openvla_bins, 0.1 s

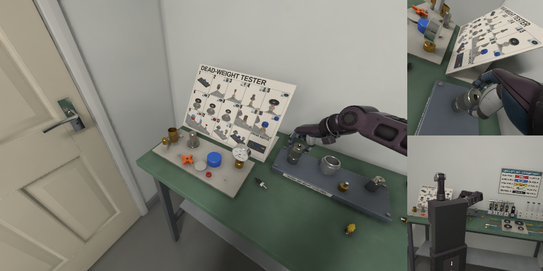R 333 44 598, 1 77 63, -47 -55 68, 27, tips 5 18 104, 21 57 105, 6 59 105, -8 34 52, -17 34 47. Base. Head -7 40. Camera 506, 0 -77 -64

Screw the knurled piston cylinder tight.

129 128 128 127 150 148 35 130 128 128 128 128 128 127 127 128 128 128 127 128 128 128 128 128 128 128 128
